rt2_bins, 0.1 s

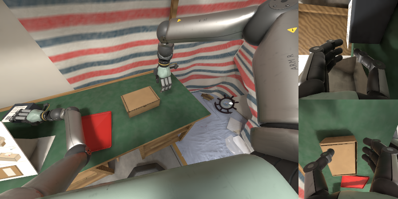R 593 -172 918, 0 0 -100, -96 -29 0, 69, tips 0 -44 145, 23 43 147, 0 42 146, -23 43 146. L 551 696 817, 8 99 -8, 0 -8 -100, 26, tips 0 23 145, 23 -21 147, 0 -21 147, -23 -21 147. Base. Head -10 50. Camera 131 -13 1352, 63 -11 -77, -17 -99 0

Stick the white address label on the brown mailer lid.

0 128 128 128 128 128 128 114 128 128 128 128 128 128 128 128 128 128 128 128 129 132 128 128 128 128 202 128 128 128 128 128 128 128 128 128 128 128 128 128 128 128 128 128
